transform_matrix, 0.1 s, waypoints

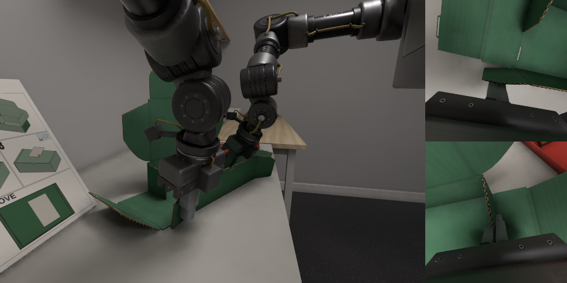R 515 -73 818, 52 -9 -85, -16 -99 0, 2. L 450 223 832, 23 -12 -97, -19 -98 8, 0. Base. Camera 226 538 1052, 47 -85 -22, -87 -49 1
right matrix: 0.839 -0.157 0.521 0.515 -0.132 -0.988 -0.086 -0.073 0.528 0.003 -0.849 0.818; gripper: 0.002
left matrix: 0.956 -0.187 0.228 0.450 -0.163 -0.979 -0.120 0.223 0.245 0.077 -0.966 0.832; gripper: 0.000
base: 0.000 0.000 0.000

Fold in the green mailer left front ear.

right matrix: 0.848 -0.159 0.506 0.517 -0.136 -0.987 -0.082 -0.073 0.513 0.001 -0.858 0.806; gripper: 0.000
left matrix: 0.958 -0.186 0.216 0.470 -0.151 -0.974 -0.168 0.224 0.242 0.129 -0.962 0.831
base: 0.000 0.000 0.001
